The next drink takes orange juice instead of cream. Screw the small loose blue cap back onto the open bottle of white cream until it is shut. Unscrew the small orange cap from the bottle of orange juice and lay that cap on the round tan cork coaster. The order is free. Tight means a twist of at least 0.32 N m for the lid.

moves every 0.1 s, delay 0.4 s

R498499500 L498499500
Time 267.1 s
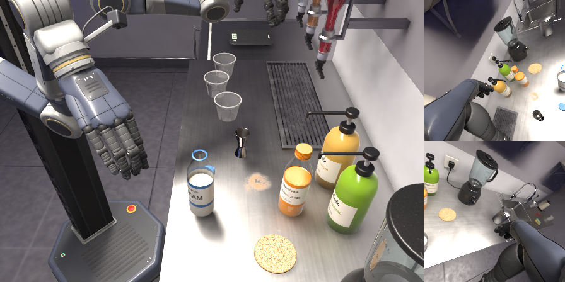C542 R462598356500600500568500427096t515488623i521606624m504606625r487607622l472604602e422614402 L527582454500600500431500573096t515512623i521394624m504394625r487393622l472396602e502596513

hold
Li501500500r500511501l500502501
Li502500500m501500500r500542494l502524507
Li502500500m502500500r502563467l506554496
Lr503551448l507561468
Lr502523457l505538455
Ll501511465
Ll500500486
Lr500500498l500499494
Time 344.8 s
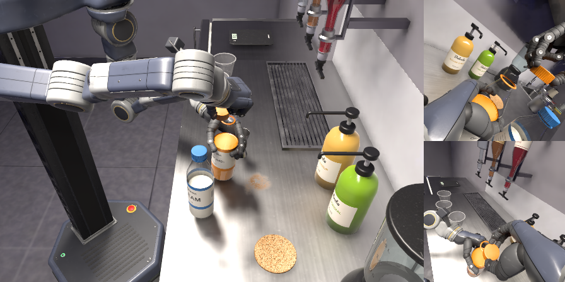C542 R508619404486593533585494552027t515525624i524567625m507567625r490543556l478542551e428598401 L509650408485527405401500515042t516475623i521407627m504428624r487417621l472414610e432677495

R517540465502533497500 L534501479500491500500
R517541466501531496500e495528509 L533504479500491500500
R516543467501530496500e494523507 L533505479500492499500
R514544470500527496500 L530505480500493499500
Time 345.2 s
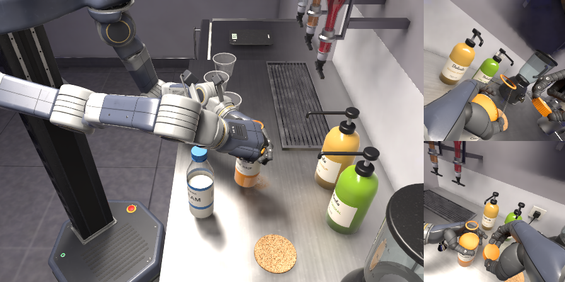C542 R518631384508591541599489506027t515525624i524567625m507567625r490543556l478542551e427613400 L526648399496527404400500504042t516475623i521407627m504428624r487417621l472414610e454672501

R513545473500524496500 L525505484500495500500
R510544479500520497500 L519506489500496500500
R505539487499516498500 L515506493
R501532494499511498500 L509507495501498500500
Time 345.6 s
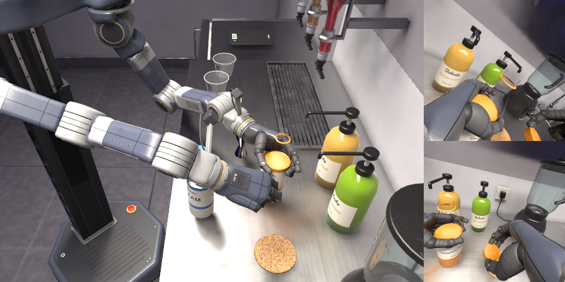C542 R527649368530589535590485459027t515525624i524567625m507567625r490543556l478542551e425625403 L542651389507526404400501493042t516474623i521407627m504428624r487417621l472414610e466669493

R499524499499506499500 L503508499501498500500
R497515501 L499506501
hold
hold
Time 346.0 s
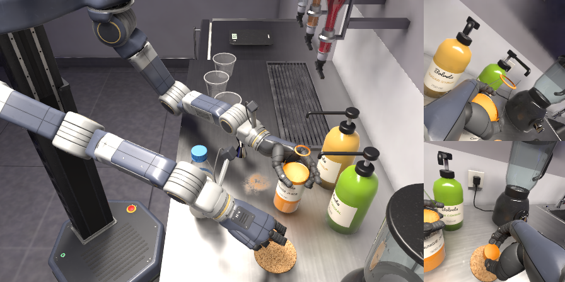C542 R532668357542587524573483434027t515525624i524567625m507567625r490543556l478542551e422631401 L551654383512526404401501488042t516474623i521407627m504428624r487417621l472414610e471666487

hold
hold
hold
R499499500 Lt498483496m500505498r500501500l501505501
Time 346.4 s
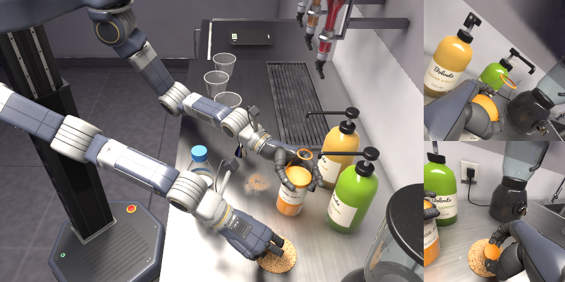C542 R532675357544587521569481430027t515525624i524567625m507567625r490543556l478542551e421633401 L552656383514526404401501486042t516474623i522407627m504428624r487417621l473414609e471666486

R500498500
hold
hold
Lr500499500
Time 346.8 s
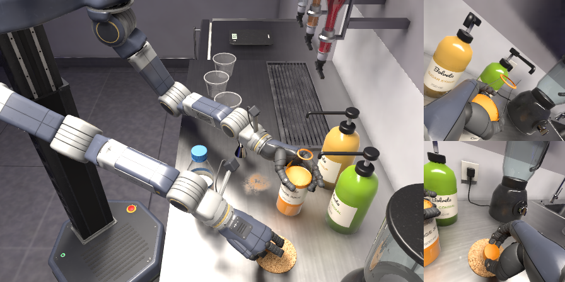C542 R532675357544587521569481431027t515525624i524567625m507567625r490543556l478542551e421633401 L553656383514526405401501486042t517474623i522407627m504428624r487417621l473414610e471666486

hold
R498503500t502522493i498488497m499489496
R498509500t501517496i499491498m499492498r500501499
R498512500t501513497i499492498m499494498
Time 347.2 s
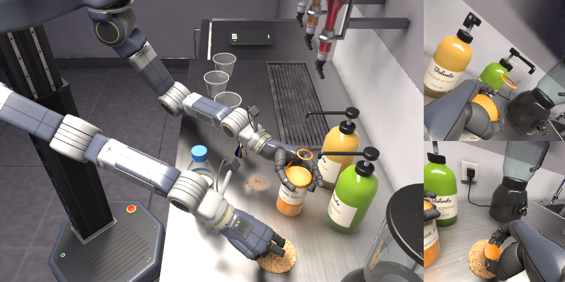C542 R533675357544587521569481431027t515525624i524567625m507567625r490543556l478542551e422632400 L553656383514526405401501486042t517474623i522407627m504428624r487418621l472414610e471666486

R498512500t501510498i499493499m500495499
R498508500t501509498i499495499m500496499
Rt501508499m500497499
Rt500507499i499496499
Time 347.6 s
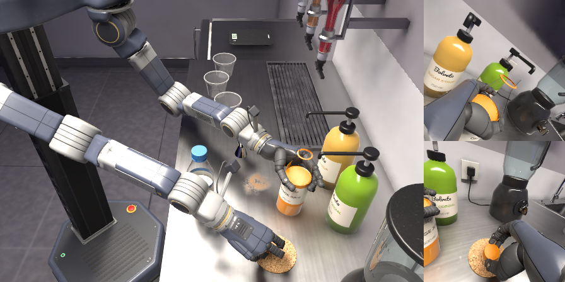C542 R533677357544587521570481431027t515525624i524568625m506567625r490543556l478542551e421632399 L553656383514526405401501486042t516474623i522407627m504428624r487417621l472414610e471666486

Rt500506499m500498499
Rt499505499r500499501
Rt500503500i500498500m500499500 Lt499492498i500503500m500502499l500503501
R498499500t500500501i500499500m500499500r500500499 Lt499500500i499500500m500501500l500500501
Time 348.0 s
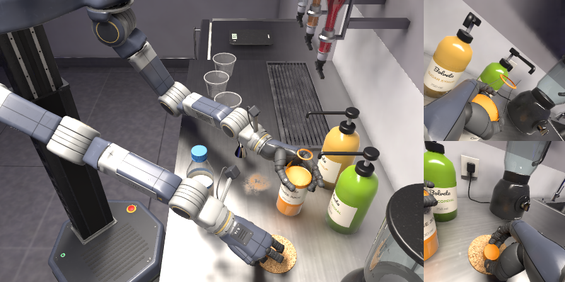C542 R533681356544587521569481431028t515524624i524568626m506567625r490544556l478542551e421631397 L552656383514526405401501486042t516474623i522407627m504428624r487417621l472414610e471666486

R498498500t500498500i500501500m500501500r500501499 L499502502t500501500i500498500m500498500r500498500
R498497501t500497500i500502500m500503500 Lt500502500m500497500r500497500l501501500
R498495501t500496500i500504500m500504500 L498502502499500501500t500502500i500497500m500496500r500495500l501498499
R498491500t500493500i500508500m500509500r500499502l500499501 L498501502t499512501i500494499m500488500r500492500l500494498
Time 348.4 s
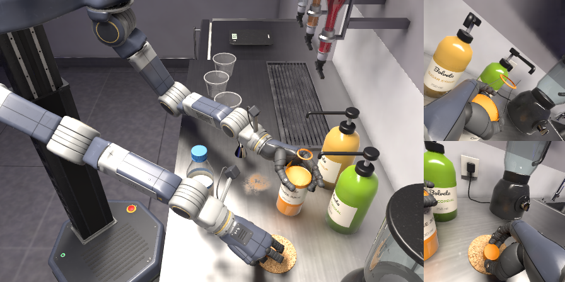C542 R533681356544587521569481431029t515524624i524568626m506568625r490543556l478542551e421631397 L552656383514526405401501486042t516475623i522407627m504428624r487417621l472414610e471666486

R497484500t500491500i500511500m500511500r500496503l501497503 L498499505500500500500t499523501i499493498m500477500r500485500l500489496e502499505
R497474501r499499505l500498505 L497497510t498531499i499492497m500475500r500483500l500488494
R495468502r500499504l500499503 L495493522t499526497i499495498m500482500r500489500l500491496
R491465502r500501505l500500502 L493490536t499511498m500491500
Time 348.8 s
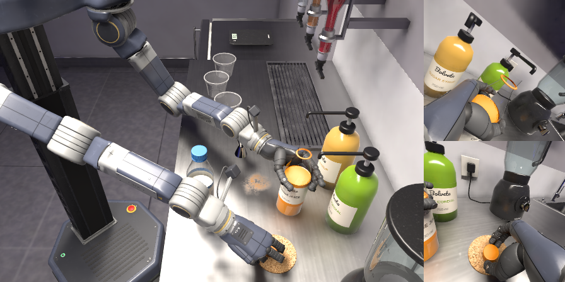C542 R533680356544587521570482431035t515521625i524571626m506571626r490543556l478542551e421631397 L553657383514526404401501486050t517480623i522403627m504425624r487414621l473412609e470666486

R485468504r500499505l501500502 L491487545t500501500
R480472507 L490487545t500497501e487503529
R480479507r500500502l500500502e498509517 L492487538
R484485505r500500501l500500502 L495488528
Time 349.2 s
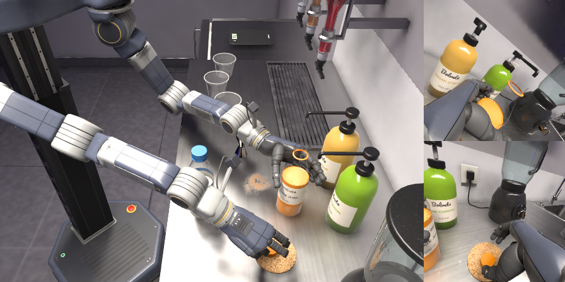C542 R533670356544587521569481430054t515512625i524581626m506581626r490541561l478539555e422632401 L552656389514526405401501486096t515511623i521394624m504399625r487396621l473400605e469667490

R490491503 L497492516
Rl500500502
R498499500l500500501 Li500502501
L498499500
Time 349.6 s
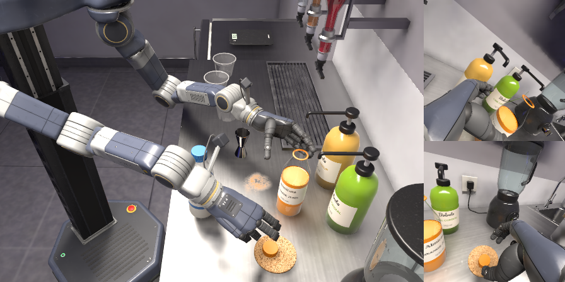C542 R526658359544587520569481430055t515512625i524582626m506582626r490540565l479539557e421637409 L549650407514526404401501485096t515511623i521394624m504396625r487396621l472397603e463669502

hold
hold
hold
hold
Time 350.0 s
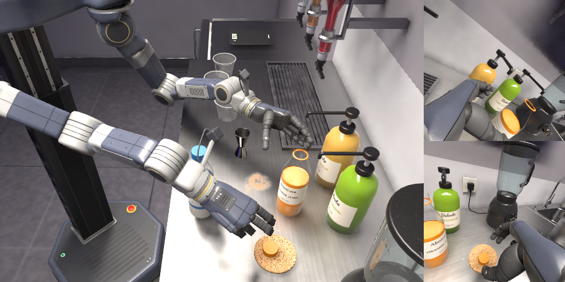C542 R523656360544587521569481431055t515512625i524582626m506582626r490540566l479539560e421638411 L549649411514526404401501486096t515511623i521394624m504396625r487396621l472397603e462669504

hold
hold
hold
hold
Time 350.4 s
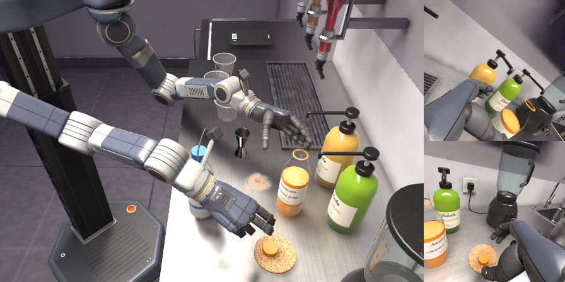C542 R523656360544587521570481431055t515512625i524582626m506582626r490540566l479539560e421638411 L548648412514526404401501486096t515511623i521396625m504396625r487396621l472397603e462669505

hold
hold
hold
hold
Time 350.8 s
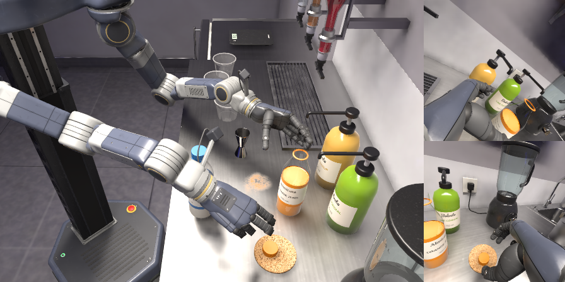C542 R523656360544587521570481431055t515512625i524582626m506582626r490540566l479539560e421638411 L549648411514526404401501486096t515511623i521396625m504396625r487396621l472397603e462669505

hold
hold
hold
hold
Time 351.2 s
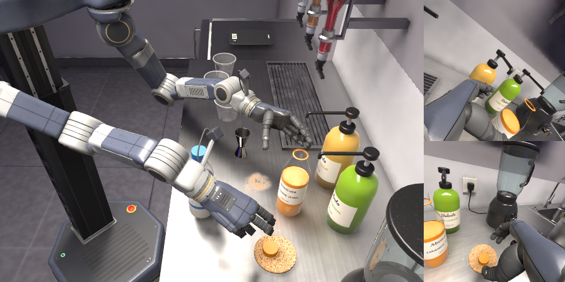C542 R523656360544587521570481431055t515512625i524582626m506582626r490540566l479539560e421638411 L549648412514526404401501486096t515511623i521396625m504396625r487396621l472397603e462669505

done
